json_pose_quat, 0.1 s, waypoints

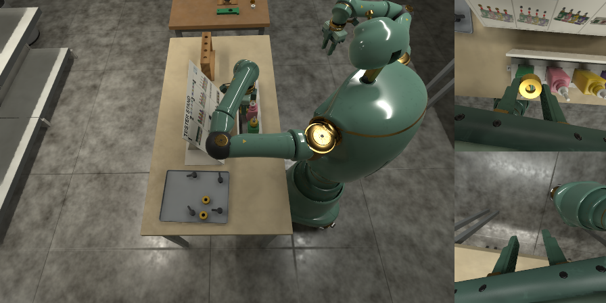R 361 -314 223, 0 0 -100, -94 35 0, 40. L 403 226 226, -1 0 -100, 60 -80 -1, 35. Base. Camera -18 704 1071, 34 -30 -89, -70 -71 -3
{"right": {"position": [0.361, -0.314, 0.223], "rotation": [0.001, 0.570, -0.822, -0.001], "gripper": 0.040}, "left": {"position": [0.403, 0.226, 0.226], "rotation": [0.003, -0.949, -0.316, 0.003], "gripper": 0.035}, "base": [0.000, 0.000, 0.000]}

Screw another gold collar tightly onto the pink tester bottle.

{"right": {"position": [0.361, -0.314, 0.222], "rotation": [0.000, 0.573, -0.820, -0.001]}, "left": {"position": [0.426, 0.159, 0.227], "rotation": [0.000, -0.917, -0.398, 0.001], "gripper": 0.030}, "base": [0.001, 0.000, 0.001]}
